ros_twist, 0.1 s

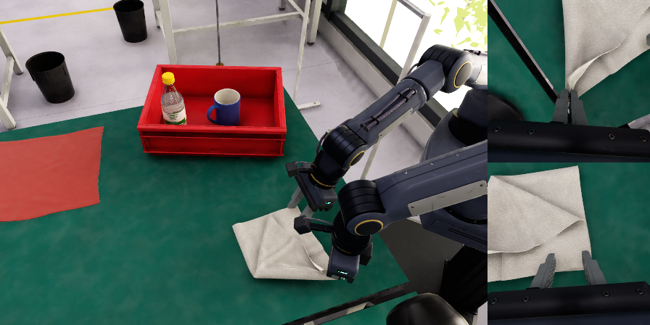R 433 391 34, 25 25 -93, 70 -71 0, 40. L 303 526 89, 0 1 -100, 17 -99 -1, 2. Camera 323 910 791, 30 -60 -75, -89 -46 1

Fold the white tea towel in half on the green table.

right_twist: {linear: {x: 0.005, y: -0.008, z: -0.027}, angular: {x: 0.00, y: 0.00, z: 0.00}}
right_gripper: {position: 0.040}
left_twist: {linear: {x: 0.000, y: 0.000, z: 0.000}, angular: {x: 0.00, y: 0.00, z: 0.00}}
left_gripper: {position: 0.004}
